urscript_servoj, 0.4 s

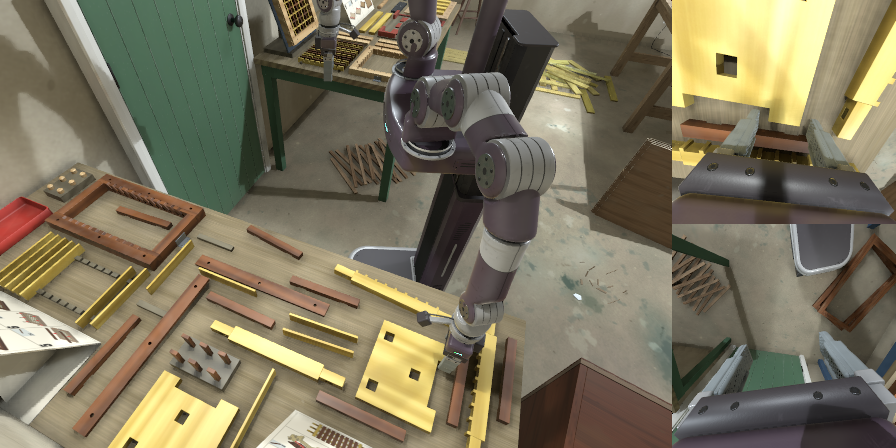R joints 28 10 27 116 1 28 -29, 331 -332 273, 0 0 -100, 0 100 0, 94. L joints 100 61 23 84 1 12 57, -7 576 34, 1 0 -100, -36 -93 0, 67. Torso joints 832. Base. Camera 261 903 845, 2 -66 -75, -100 -4 2
servoj([0.4918, 0.1694, 0.4650, 2.0186, 0.0114, 0.4876, -0.5013]) # right
rq_move(0) # right
servoj([1.7451, 1.0648, 0.3985, 1.4632, 0.0257, 0.2164, 0.9989]) # left
rq_move(73) # left
set_torso([0.832])
set_base([0.000, 0.000, 0.0000])

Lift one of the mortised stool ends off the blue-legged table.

servoj([1.7436, 1.1230, 0.3984, 1.4170, 0.0065, 0.2031, 1.0195]) # left
set_base([0.000, 0.000, -0.0004])
